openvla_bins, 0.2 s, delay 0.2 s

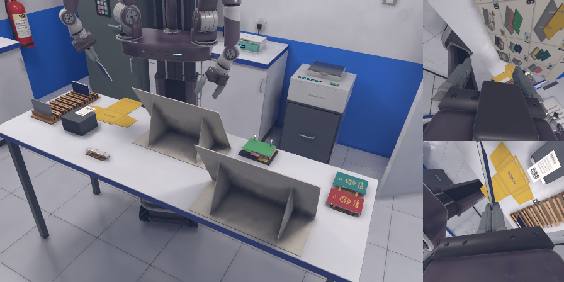R -554 -387 1643, 33 70 64, -77 59 -24, 5. L -24 -215 1548, -50 71 50, -77 -10 -63, 94. Base. Camera 915, 3 -83 -56

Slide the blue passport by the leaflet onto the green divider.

165 134 121 140 151 129 1 105 115 128 125 133 142 255 128 128 128
